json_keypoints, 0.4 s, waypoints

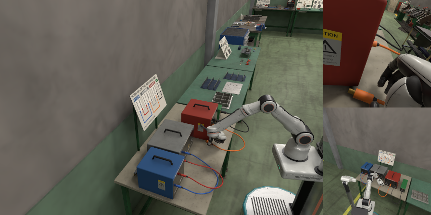R 638 -162 30, 19 -18 -97, -65 -76 2, 23, tips 23 35 155, 24 97 157, 9 61 105, -14 57 94, -30 55 84. Base. Camera 793 1402 1318, 15 -84 -52, -99 -16 -3
{"arm": {"points": [615.6, -140.0, 145.6, 651.8, -145.6, 29.3, 624.1, -178.4, 30.2], "thumb": [23.5, 35.3, 154.9], "index": [23.8, 97.5, 156.6], "middle": [9.2, 61.5, 105.3], "ring": [-13.9, 57.0, 93.8], "little": [-30.4, 55.4, 84.3]}, "base": [0.0, 0.0, 0.000]}

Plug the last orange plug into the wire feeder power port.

{"arm": {"points": [624.1, -143.3, 141.0, 660.4, -149.0, 24.8, 632.8, -181.7, 25.6], "thumb": [23.4, 35.4, 154.9], "index": [23.1, 97.1, 156.4], "middle": [9.2, 61.5, 105.4], "ring": [-14.0, 57.2, 93.4], "little": [-29.7, 54.9, 83.7]}}
